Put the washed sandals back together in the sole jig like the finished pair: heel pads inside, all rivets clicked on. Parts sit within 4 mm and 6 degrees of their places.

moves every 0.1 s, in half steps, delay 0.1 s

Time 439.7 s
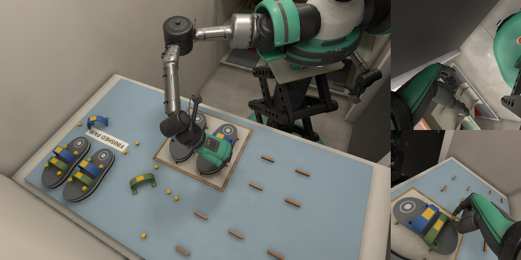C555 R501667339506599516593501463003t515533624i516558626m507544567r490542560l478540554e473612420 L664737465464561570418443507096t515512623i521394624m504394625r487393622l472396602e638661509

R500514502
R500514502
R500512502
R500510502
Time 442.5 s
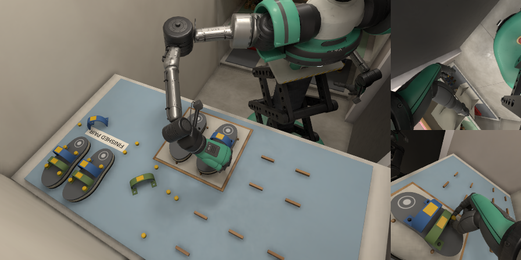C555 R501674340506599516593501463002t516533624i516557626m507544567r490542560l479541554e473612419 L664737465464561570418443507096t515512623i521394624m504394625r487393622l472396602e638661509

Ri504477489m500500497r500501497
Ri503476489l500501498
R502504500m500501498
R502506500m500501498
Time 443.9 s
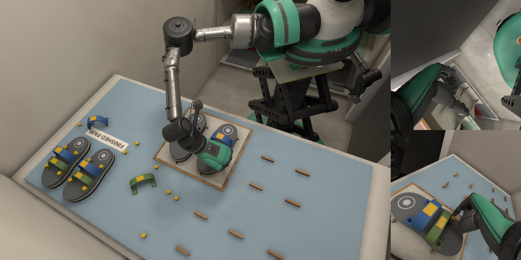C555 R501674340506599516593501463003t516533625i516558626m507545564r490543557l478541552e473612419 L664737465464561570418443507096t515512623i521394624m504394625r487393622l472396602e638661509

Rr500500502
R500494500
R500492500t501508498
hold
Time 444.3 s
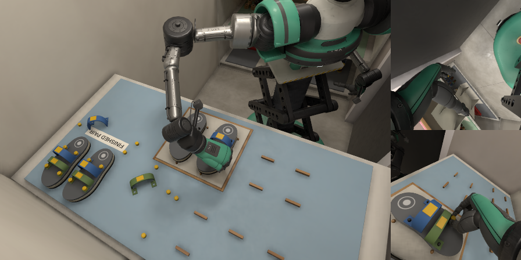C555 R501673340506599516593501463003t516533625i516558626m507544566r490542559l479541553e473612420 L664737465464561571418443507096t515512623i521394624m504394625r487393622l472396602e638661509

R502496498
hold
hold
R500500498
R500504500
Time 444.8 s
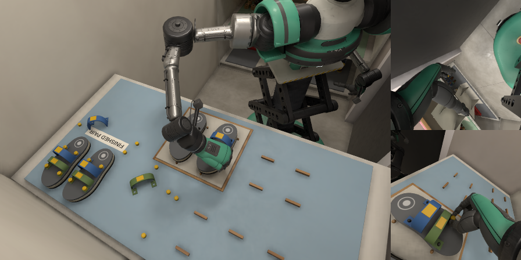C555 R501673340506599516593501463003t516533625i516558626m507544566r490542559l479541553e473612419 L664737465464561570418443507096t515512623i521394624m504394625r487393622l472396602e638661509

R500504500
Rt500507498i501496499m500500501
Rt500506498r500499501l500500501
Rm500500502
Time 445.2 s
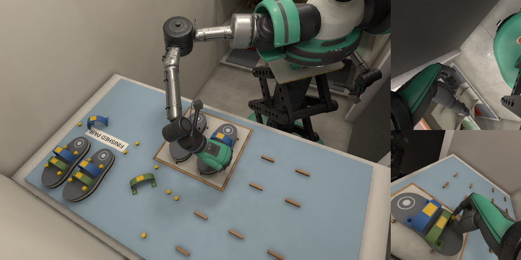C555 R501674340506599516593501463003t516534625i516558626m507544566r490542559l478541554e473612419 L664737465464561571418443507096t515512623i521394624m504394625r487393622l472396602e638661509

Rt500504499i500496499m500500501
Rt500501500i500499500m500500499r500501500
Rt500499500i500501500m500500499r500501499l500500499
Rt500499500
Rt500498500i500502500
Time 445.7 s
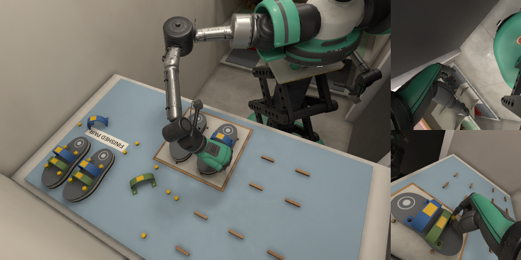C555 R501674340506599516593501463005t516532625i516560626m507544566r490542559l478541553e473612419 L664737465464561571418443507096t515512623i521394624m504394625r487393622l472396602e638661509

Rt500498500i499502500
Rt500495500i499506500m500500501r500500501l501500501
Ri499506499m500499503r500498503l501499504
Rm500500505r500499504
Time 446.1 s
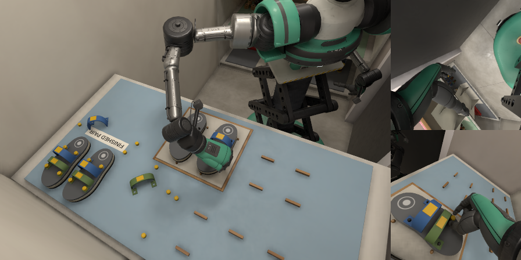C555 R501674340506599516593501463011t516528625i515565626m507544568r490542560l479540554e473612419 L664737465464561571418443507096t515512623i521394624m504394625r487393622l472396602e638661509

Rm499500505r500499504l500499504
Rm499500504r500499503l500500502
Rt499500500r500500502l500500502
Rm500500502r500500502
hold
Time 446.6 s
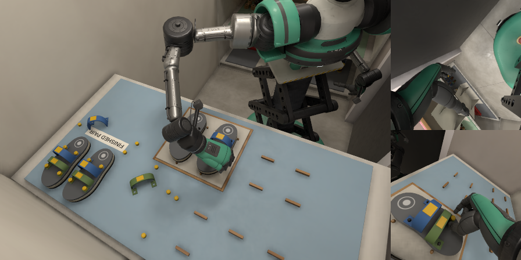C555 R501674340506599516593501463013t515527625i515567625m506543574r490540565l479539559e473612419 L664737465464561571418443507096t515512623i521394624m504394625r487393622l472396602e638661509

Ri500499500
hold
R500494498
R498488498
R497478496
R493468491500502500500
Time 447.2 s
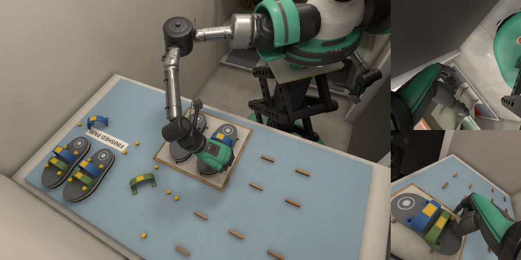C555 R501672339506599516593501463013t515527625i515566625m506543574r490540566l479539559e473612419 L664737465464561571418443507096t515512623i521394624m504394625r487393622l472396602e638661509

R488464482500512500500
R481464478500526500500
R473470477500532500500
R470478478500534500500
